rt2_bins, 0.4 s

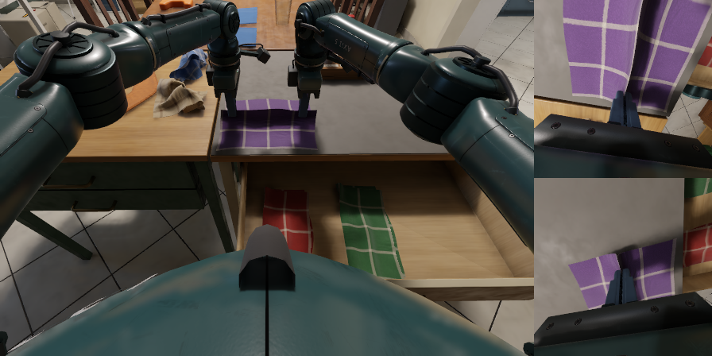R 630 -92 790, 0 0 -100, -100 1 0, 2. L 632 90 790, -1 0 -100, -100 2 1, 2. Base. Head 0 52. Camera 104 0 1180, 62 0 -79, 0 -100 0

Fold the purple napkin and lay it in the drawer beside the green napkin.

0 121 127 158 128 128 128 248 120 128 157 128 128 128 248 128 128 128 128 128
